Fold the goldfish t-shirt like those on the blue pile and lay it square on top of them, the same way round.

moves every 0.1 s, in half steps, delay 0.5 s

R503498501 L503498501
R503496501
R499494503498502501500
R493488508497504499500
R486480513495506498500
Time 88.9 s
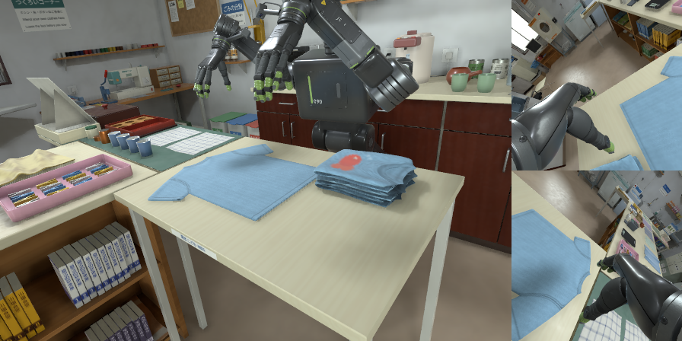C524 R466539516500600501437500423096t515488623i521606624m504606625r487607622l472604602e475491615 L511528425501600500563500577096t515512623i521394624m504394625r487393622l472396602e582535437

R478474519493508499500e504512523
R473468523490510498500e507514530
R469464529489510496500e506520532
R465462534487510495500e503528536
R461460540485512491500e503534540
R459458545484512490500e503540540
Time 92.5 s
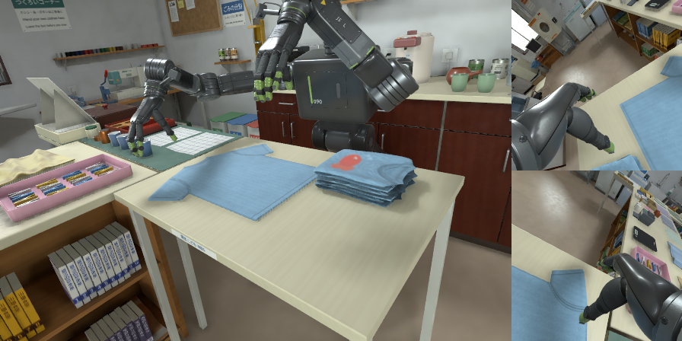C524 R424563458512599495431505428096t515488623i521606624m504606625r487607622l472604602e454538551 L511528425501600500563499577096t515512623i521394624m504394625r487393622l472396602e582535437

hold
hold
hold
hold
hold
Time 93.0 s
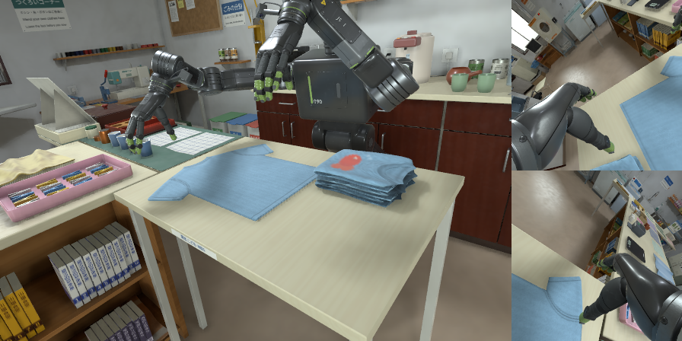C524 R426560453500600501432500427096t515488623i521606624m504606625r487607622l472604602e456534546 L511529425501600500563499577096t515512623i521394624m504394625r487393622l472396602e582535437

R503496503
R504494505
hold
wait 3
L498500501
R503498501501500502500 L490504502498502501500e502496499
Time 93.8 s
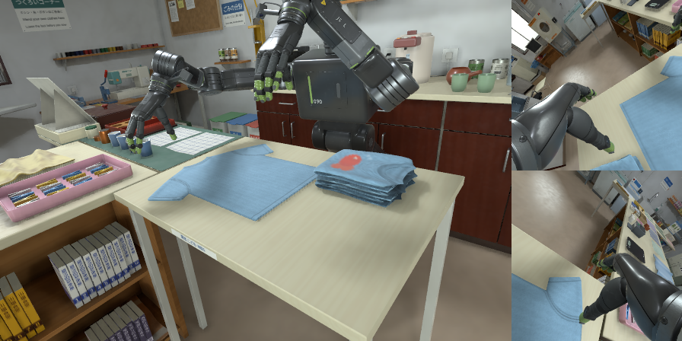C524 R426560453500600500432500427096t515488623i521606624m504606625r487607622l472604602e456534546 L511529425501600500563499577096t515512623i521394624m504394625r487393622l472396602e582535437

L478510505496506500500e502488499
L470516507493508499500e506484499
R503496501 L464524508495508498500e511480499
L462534504496510500500e510478498
L462544500497510499500e510476498
L463552495497508499500e513474499
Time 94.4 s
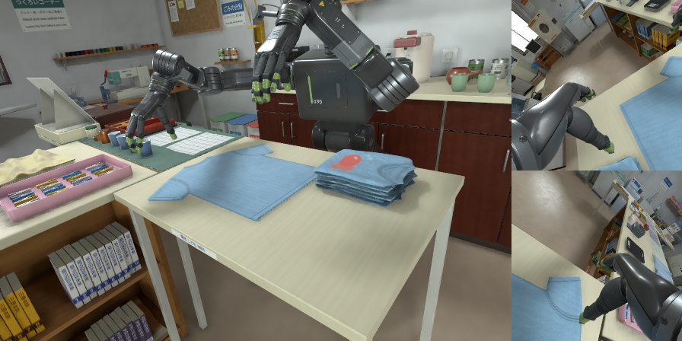C524 R426560453499600501432500427096t515488623i521606624m504606625r487607622l472604602e456534546 L509530425501600499564500577096t515512623i521394624m504394625r487393622l472396602e582535437

L470554487500504500500e515470500
L478556481503502501500e515474500
L487556477503500503500e513478499
L494554472503498503500e517478499
L499548470505496502500e513480500
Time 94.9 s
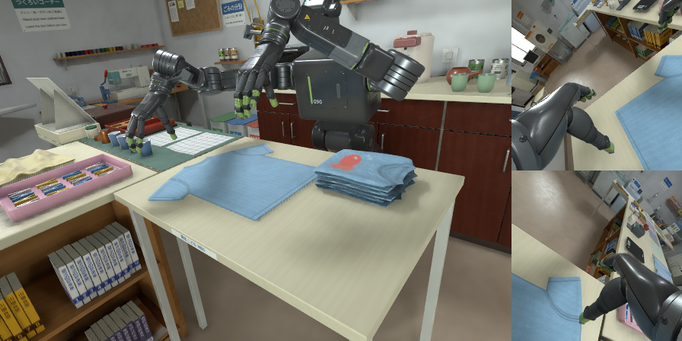C524 R426560453499600501432500427096t515488623i521606624m504606625r487607622l472604602e456534546 L499539425503600495570502571096t515512623i521394624m504394625r487393622l472396602e584530437

L504538470506494504500e509484500
L505528473504494505500e509488500
L509518481502496504500e506492499
L507508490e504494500
L503502497
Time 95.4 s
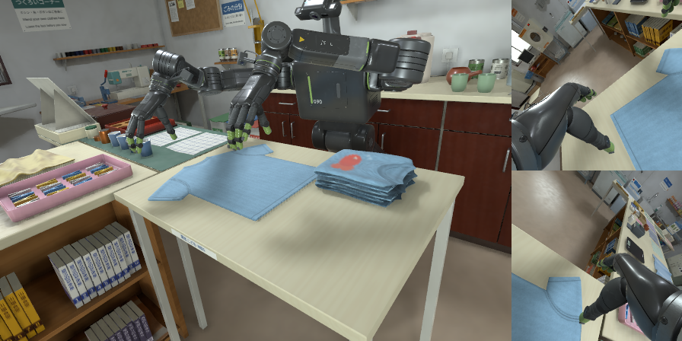C524 R426560453499600501432500427096t515488623i521606624m504606625r487607622l472604602e456534546 L494554419503600497571500571096t515512623i521394624m504394625r487393622l472396602e589522437

hold
hold
hold
hold
hold
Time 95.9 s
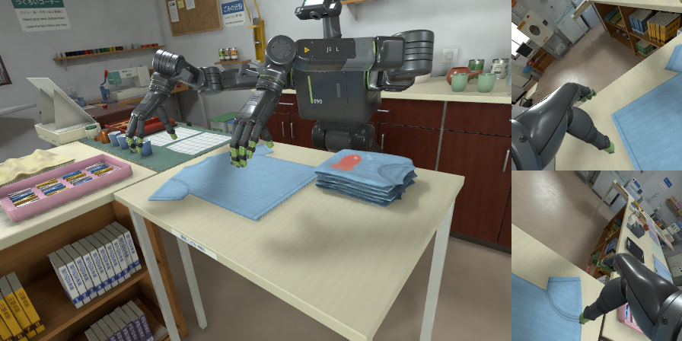C524 R426560453499600501432500427096t515488623i521606624m504606625r487607622l472604602e456534546 L495560414501600500568500573096t515512623i521394624m504394625r487393622l472396602e591519436

L503498503
L503496503
L503496503
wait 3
R499514498i500499500r500496500l500497502 L501514497i500501500r500504500l500503502
R495534494t500509502i500496501m500498500r500494500l500496502 L498532495t500491502i500504501m500502500r500506500l500504502
